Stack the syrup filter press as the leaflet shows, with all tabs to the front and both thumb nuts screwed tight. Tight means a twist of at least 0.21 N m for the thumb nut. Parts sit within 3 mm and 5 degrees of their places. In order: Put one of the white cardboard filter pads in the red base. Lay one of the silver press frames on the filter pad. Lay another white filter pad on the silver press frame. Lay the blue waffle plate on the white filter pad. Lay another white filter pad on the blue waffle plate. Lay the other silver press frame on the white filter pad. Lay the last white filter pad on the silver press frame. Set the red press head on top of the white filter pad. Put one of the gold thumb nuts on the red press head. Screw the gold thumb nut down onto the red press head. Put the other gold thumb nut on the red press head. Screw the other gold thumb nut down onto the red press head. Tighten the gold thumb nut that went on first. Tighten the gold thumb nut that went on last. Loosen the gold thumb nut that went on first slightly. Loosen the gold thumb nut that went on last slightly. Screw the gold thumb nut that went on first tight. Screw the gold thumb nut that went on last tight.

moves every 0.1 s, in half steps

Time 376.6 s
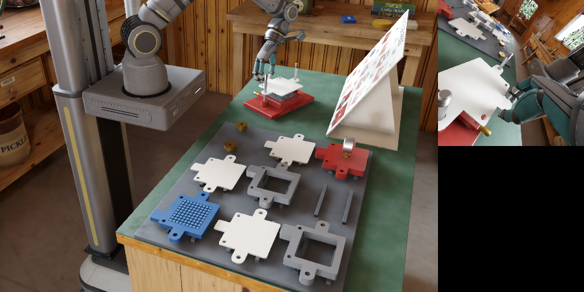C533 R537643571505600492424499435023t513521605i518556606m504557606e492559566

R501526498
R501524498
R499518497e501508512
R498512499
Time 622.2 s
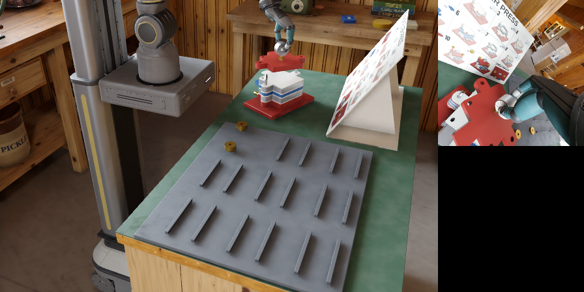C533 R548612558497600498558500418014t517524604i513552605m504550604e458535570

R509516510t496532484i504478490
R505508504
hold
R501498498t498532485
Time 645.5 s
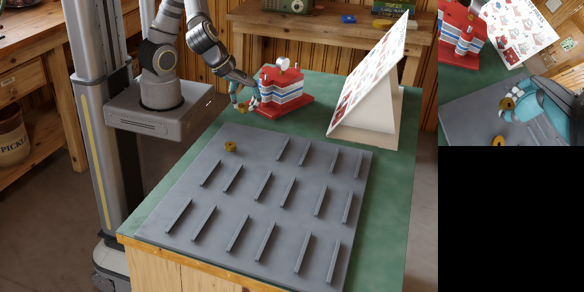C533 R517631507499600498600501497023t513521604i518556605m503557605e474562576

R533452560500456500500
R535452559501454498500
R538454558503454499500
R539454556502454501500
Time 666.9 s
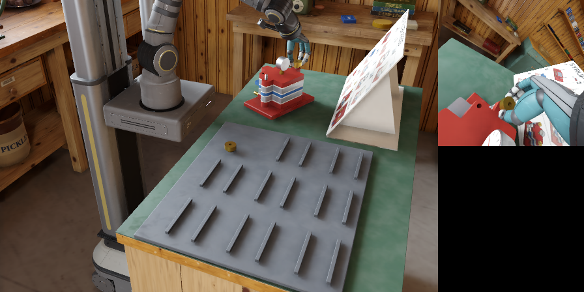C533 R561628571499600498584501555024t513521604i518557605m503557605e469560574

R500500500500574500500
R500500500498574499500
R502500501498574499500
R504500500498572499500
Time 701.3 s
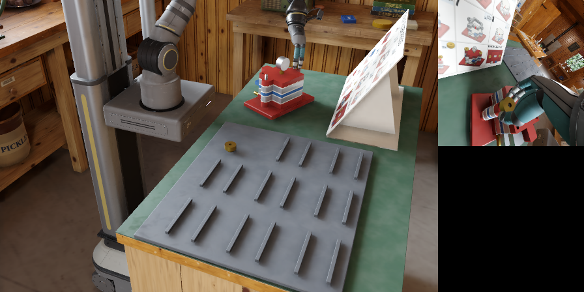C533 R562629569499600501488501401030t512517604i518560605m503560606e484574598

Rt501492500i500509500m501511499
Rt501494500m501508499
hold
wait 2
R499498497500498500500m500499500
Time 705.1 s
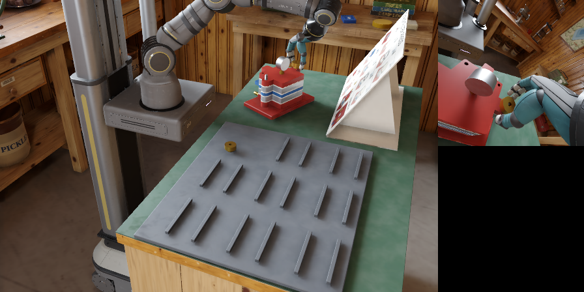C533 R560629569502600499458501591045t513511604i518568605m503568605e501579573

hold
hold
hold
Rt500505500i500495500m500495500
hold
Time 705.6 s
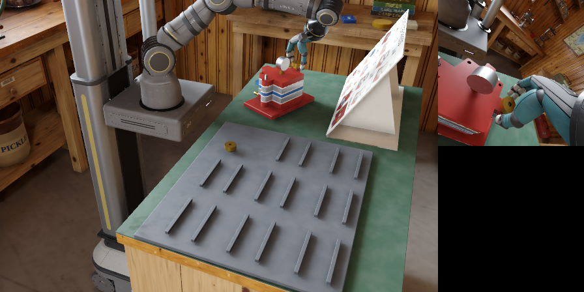C533 R560629569502600499454501589043t513511604i518567605m503567605e502580572

Rt500505500i500495500m500495500
Rt500504500i500495500m500495500
Rt500504500i500495500m500495500
Rt500504500i500495500m500495500
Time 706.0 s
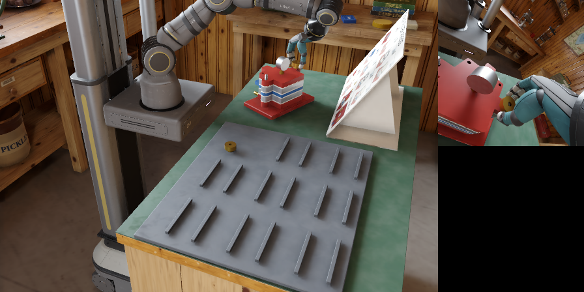C533 R560629569502600499454501589031t513517604i518561605m504560605e502580572

Rt500504500i500495500m500495500
Rt500504500i499500500m500501500
Rt500499500i500499500m500499500
Rt500506499i500495499m500497499
Rt501514496i500489497m500493498
Rt502520494i499486496m500492497
R499498497500504500500t501516495i499489497m500494498
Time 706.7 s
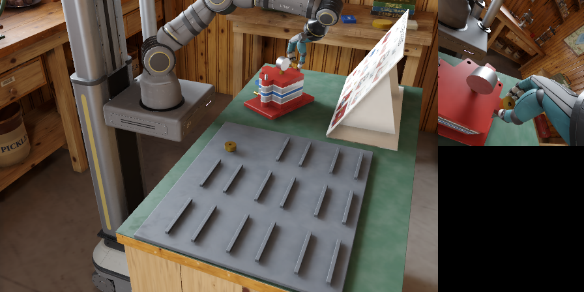C533 R560629570502600499454501589024t513521604i518557605m503558605e502580572

R499498497500512500500t500512497i500492498m500495498
R499498497500522500500
R499500497500536500500
R500500500500548500500
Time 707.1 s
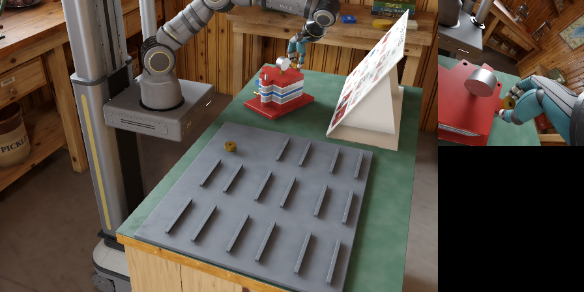C533 R560629570501600499465501594024t512521604i518557605m503559605e500578573

R500498500500558500500t502513496i499490497m501494498e464468513
R499498502500564500500t502512497i499491498
R500500500500568500500i499492498
R500500500500568500500t502511497m500495499
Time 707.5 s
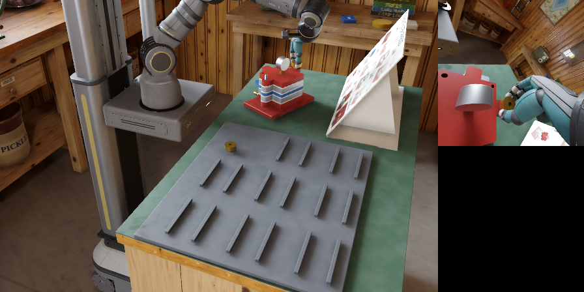C533 R560629570501600499495501600024t512521604i518557605m504558605e493572575

R501500498500568500500t502512497
R501500498501568498500
R501500498501568498500e442468507
R501498498500568500500
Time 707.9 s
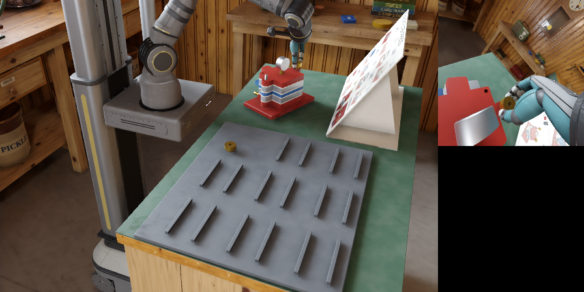C533 R560629570501600499535501594024t513521604i518557605m503558605e483566576

R502498501500568500500
R502498501500570500500
R502498501500570500500
R503500499500568500500
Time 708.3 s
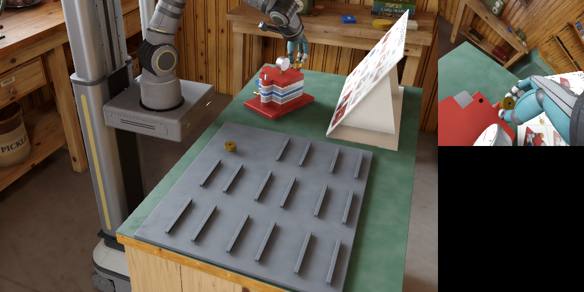C533 R560629571500600498574501568024t513521604i518557605m503558605e473561575

R503500499500568500500
R503500499500568500500
R501500498500570500500
R501500498500568500500
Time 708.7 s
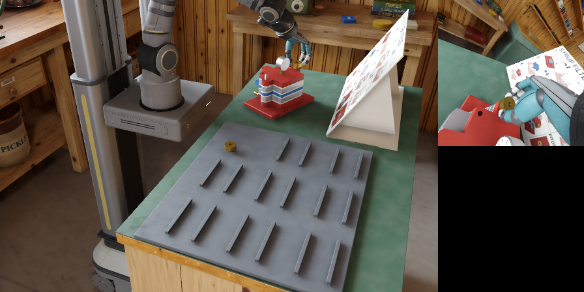C533 R561629571499600498594502533024t513521604i518557605m503558605e464559571

R503500497500568500500t501513497i499492498
R503498497500568500500t502515496i499490497m500494498
R503498499500570500500t502517496i499489497m500493498
R503498499501570498500t501511497i499492498m500495498
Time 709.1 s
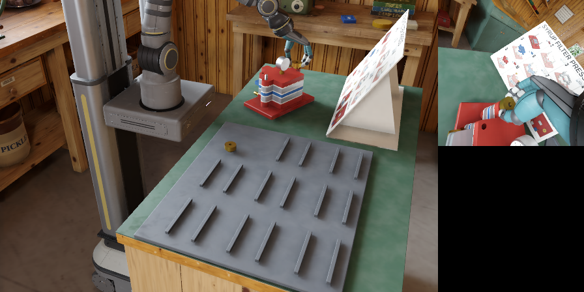C533 R561629571498600499600502494023t513522604i518557605m503558605e461558568

R503498497499570497500
R503498497499570497500t501512497i499491498
R504498495498570499500e520506550
R503498497500570500500t501512497i499493498
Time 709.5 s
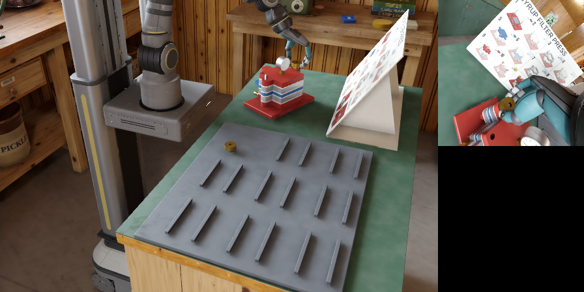C533 R562629571498600500589501454023t513521604i518556605m503558605e462558573

R502498495500570500500
R502498495500570500500m501496499
R502498496500570500500
R502498496500570500500t502513497i500492498
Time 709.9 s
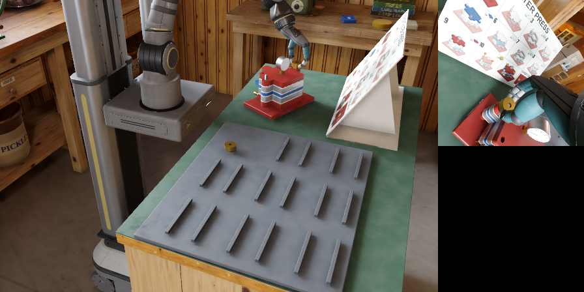C533 R562629570498600500563501422023t513521604i517556605m503557605e467561584

R502498496500568500500t502516496i500491498m500495499
R500498496500568500500t502514497i500492498
R499498497500568500500i499493498
R499500497500566500500t502512497m500496498
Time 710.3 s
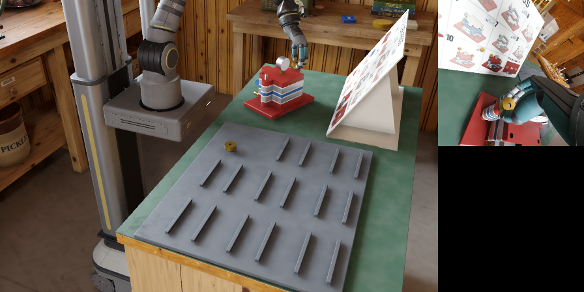C533 R562629570499600501526501404023t513521604i518556605m503557605e475567594

R499500497500560500500
R500500496500552500500
R500498496500540500500
R500498496500526500500
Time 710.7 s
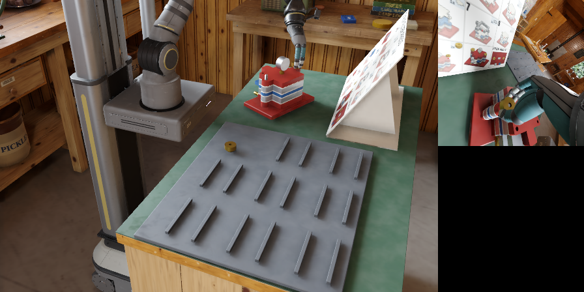C533 R562629569499600501494501400023t513521604i517556605m503558605e482573598

R499498497500514500500
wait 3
Rt501507498i500496499m500498499
Rt500501500i500499500m500499500
Rt500499500i500501500m500501500
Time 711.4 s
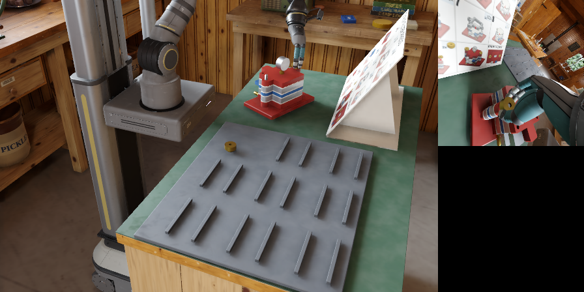C533 R562629569499600501488501401026t513519604i518558605m503559605e484574599

Rt500498500i500502500m500502500
Rt500498500i500502500m500503500
R499500497t500498500i500503500m500503500
Rt500493500i500508500m500508500
Rt500493500i500508500
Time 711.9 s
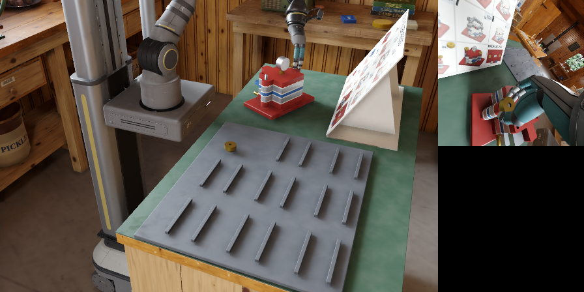C533 R562629569499600501488501401036t513515604i518563605m503564605e484574599

Rt500494500i500507500
hold
hold
hold
R499498497500494500500e496502505
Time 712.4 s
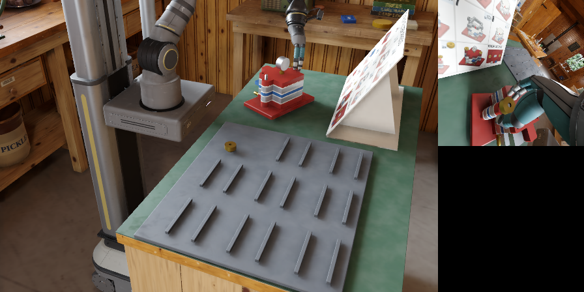C533 R562629569499600501488501401044t513511604i518568605m503568605e484574599

R501500498500484500500
R501500498500470500500
R500498500500452500500
R501498498500436500500
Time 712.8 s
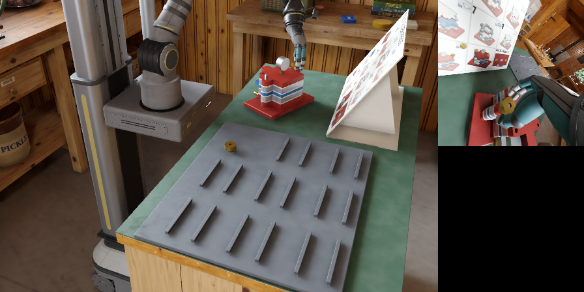C533 R562629570499600501508501400044t513511604i518568605m503568605e480572598

R500498500500420500500
R500500500500410500500
R497500501500406500500
R497500501500406500500
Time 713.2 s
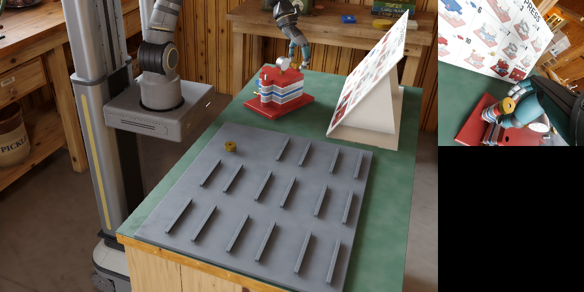C533 R562629570498600500557501418044t513511604i518568605m503568605e470564589

R497500501500406500500
R498498499502406501500
R498498499502406501500
R497498497503408499500
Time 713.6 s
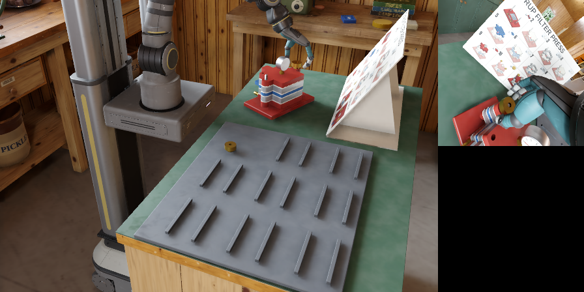C533 R562629571498600499592502461044t513511604i518568605m503568605e462559573

R496498498501410498500
R496498498500414500500
R497498497500416500500
R497500497500418500500
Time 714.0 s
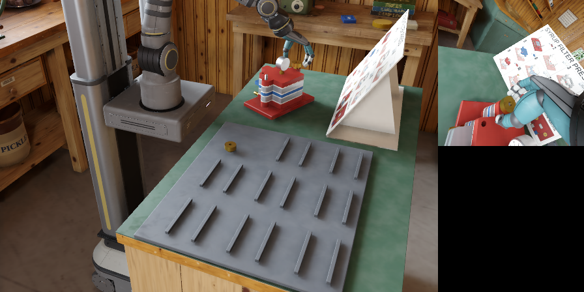C533 R561629571498600498599502510044t513511604i518568605m503568605e461558568

R499498497501414498500
R500498500501408498500
R502498501503404497500
R500500500503402499500
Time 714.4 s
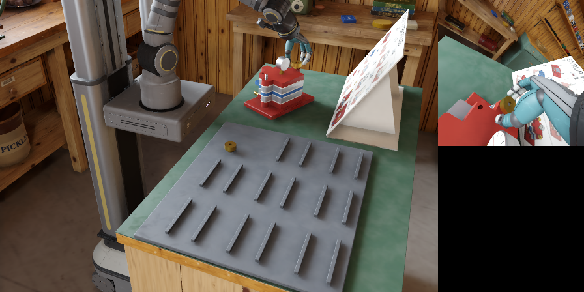C533 R560629571499600498580502559044t513511604i518568605m503568605e468560574

R499500497503404499500e589532526
R499500497502404501500
R499500497502404501500
R500502496502404501500
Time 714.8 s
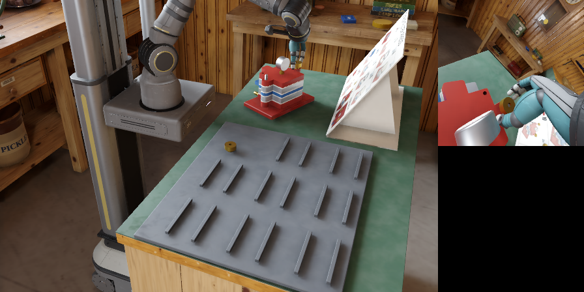C533 R560629571501600498535502593044t513511604i518568605m503568605e483566577

R500502496500404500500
R500502496500406500500
R499500497500412500500e563552491
R499498497502420501500
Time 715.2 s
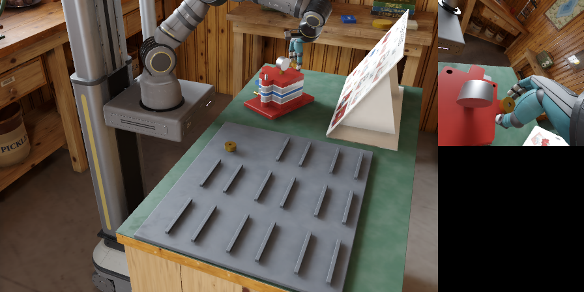C533 R560629570502600499481502598044t513511604i518568605m503568605e495574575

R501498498502436501500
R501500498502452501500
R501500498500472500500
hold
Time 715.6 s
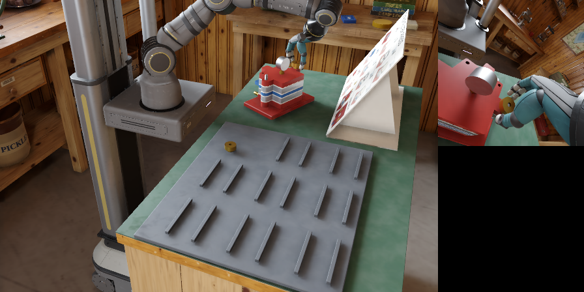C533 R560629570502600500455501589044t513511604i518568605m503568605e501580573

R500498500500496500500
hold
hold
Rt500502500i500498500m501499500
Rt500506500i500495500m501495500
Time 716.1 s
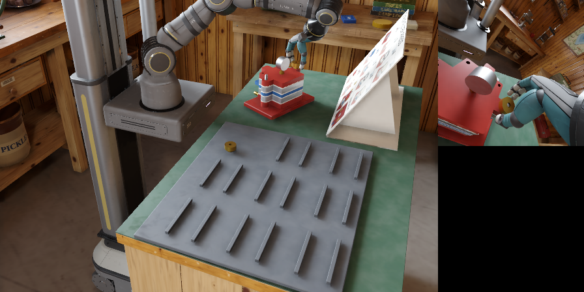C533 R560629570502600500455501589043t513512604i518567605m503567605e502581573

R499500497
Rt500505500i500495500m500495500
Rt500504500i500495500m500495500
Rt500504500i500495500m500495500
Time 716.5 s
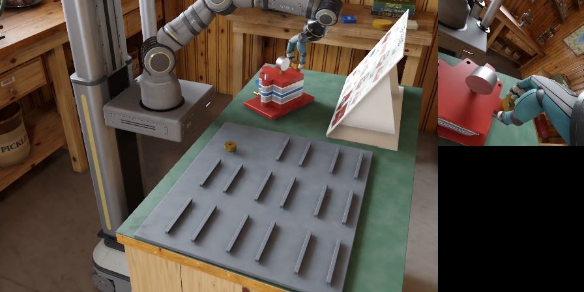C533 R560629570502600500455501589031t513518604i518561605m504561605e502581573

Rt500504500i500495500m500495500
Rt500504500i500495500m500495500
Rt500499500i500495500m500495500
R501498498500506500500t500505499i500496499m500499499
R499500497500514500500t501514497i500492498m500497499
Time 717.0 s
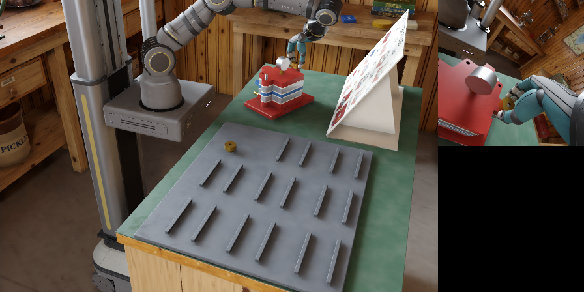C533 R560629570502600500455501589026t513518605i518557606m504557606e501580573

R499500497500528500500t502522494i499489496m500495498
R499500497500540500500i499488496m500494498
R500500500500552500500t502521494i499487496m500492497
R500500500500562500500
